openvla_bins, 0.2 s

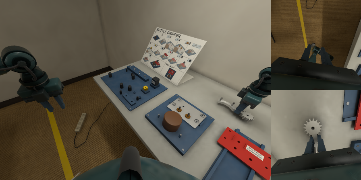R 512 101 528, 0 75 67, -76 43 -48, 13. L -322 70 433, 0 74 67, 92 -26 29, 32. Base. Head -2 42. Camera 1279, 0 -74 -67

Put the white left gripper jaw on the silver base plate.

108 117 116 128 109 108 0 128 128 128 128 128 128 75 128 128 128 128 128
